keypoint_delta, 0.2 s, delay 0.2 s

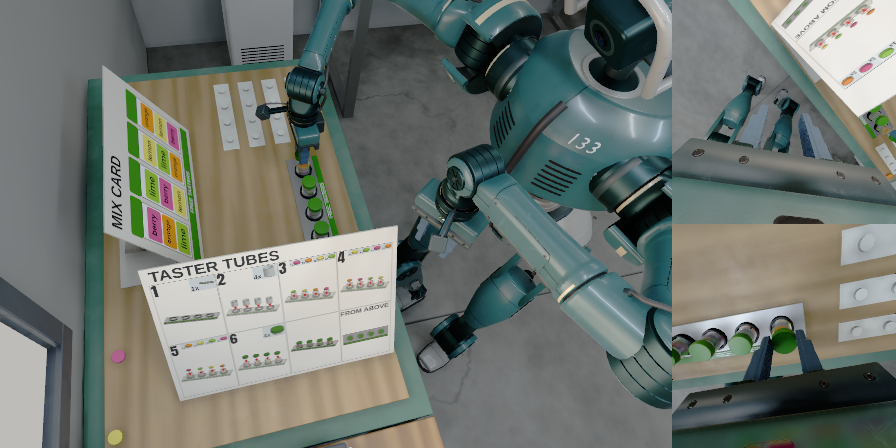R -4 860 684, 0 100 0, -28 0 96, 32. L 234 702 378, 0 100 0, -76 0 65, 42. Base. Camera 945, 8 86 50, 100 -9 0

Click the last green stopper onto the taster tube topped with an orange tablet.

R506507498498499508504499489 L500500500 B500500500
